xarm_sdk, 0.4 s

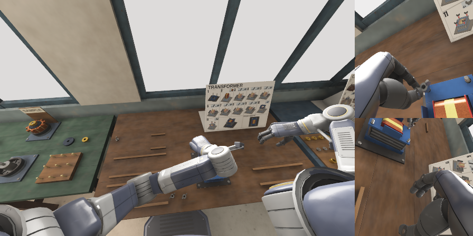R 345 -490 937, 0 0 -100, 36 93 0, 60, tips 15 9 124, 24 84 125, 6 85 125, -10 41 66, -22 39 59. L 357 -152 907, 8 -5 -100, -96 -26 -6, 0, tips 16 -41 124, 16 -55 125, 6 -45 63, -10 -43 56, -22 -42 51. Base. Camera 110 -11 1454, 65 -7 -76, -10 -99 0
right.set_servo_cartesian([345.2, -489.9, 936.8, -179.9, -0.2, 159.1])
right.set_gripper_position(531)
right.move_thumb(15.2, 9.3, 124.3)
right.move_index(23.6, 84.0, 125.3)
right.move_middle(6.5, 84.7, 125.2)
right.move_ring(-9.9, 40.5, 66.0)
right.move_little(-21.6, 39.3, 59.4)
left.set_servo_cartesian([357.0, -151.6, 906.8, -176.3, -3.8, -75.1])
left.set_gripper_position(0)
left.move_thumb(16.1, -40.8, 124.4)
left.move_index(16.1, -55.2, 125.3)
left.move_middle(6.5, -44.6, 63.2)
left.move_ring(-10.2, -42.7, 55.6)
left.move_little(-21.9, -42.0, 50.6)
base.move(0.0, 0.0, 0.0)

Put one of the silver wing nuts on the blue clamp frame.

right.set_servo_cartesian([345.3, -489.9, 936.8, -179.9, -0.2, 159.1])
right.set_gripper_position(529)
right.move_thumb(15.2, 9.2, 124.3)
right.move_index(23.5, 83.8, 125.3)
right.move_middle(6.5, 84.5, 125.2)
right.move_ring(-10.0, 40.7, 65.1)
right.move_little(-21.3, 39.2, 58.9)
left.set_servo_cartesian([357.1, -151.6, 904.2, -176.3, -3.8, -75.1])
left.set_gripper_position(3)
left.move_thumb(17.5, -49.8, 121.5)
left.move_index(17.4, -45.6, 122.0)
left.move_middle(6.4, -44.7, 63.1)
left.move_ring(-10.3, -43.0, 55.3)
left.move_little(-21.5, -41.9, 50.6)
